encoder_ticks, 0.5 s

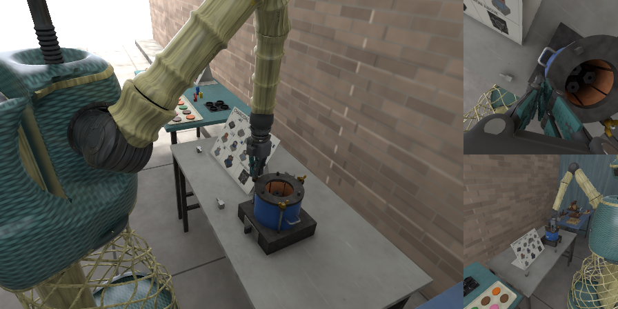R joints 144 17 1 129 -50 -19 45, 557 -289 235, 1 0 -100, -12 -99 0, 3. Torso joints 705. Base. Camera -189 -813 892, 63 56 -54, 68 -74 3
3684,2247,2059,3521,1482,1829,2560,3,705,0,0,2048

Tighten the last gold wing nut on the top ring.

3683,2243,2058,3521,1490,1831,2571,15,705,0,0,2048
